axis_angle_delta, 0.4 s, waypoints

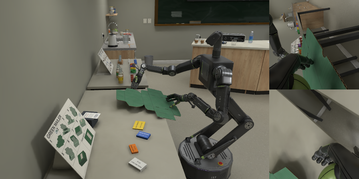R 692 -254 881, 24 93 -29, 44 -37 -82, 60, tips 15 9 124, 21 84 126, 4 84 125, -13 84 122, -28 87 109. L 389 12 792, 86 -2 -50, 0 100 -4, 96, tips 15 12 123, 21 -106 124, 4 -106 125, -13 -107 121, -28 -104 102. Base. Camera 753 1663 1610, -3 -93 -38, -100 4 -1

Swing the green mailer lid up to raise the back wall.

right position: 1.4 0.7 0.3; rotation: 0.78 0.47 -0.42 15.1; thumb: 0.0 -0.1 0.0; index: 0.0 0.0 0.0; middle: 0.0 0.0 0.0; ring: 0.0 0.0 0.0; little: 0.0 -0.1 0.0
left position: 0.0 0.0 -0.1; thumb: 0.1 0.0 0.0; index: 0.0 0.0 0.0; middle: 0.0 0.0 0.0; ring: 0.0 0.1 0.1; little: 0.0 0.0 0.0
base: 0.0 0.0 0.0
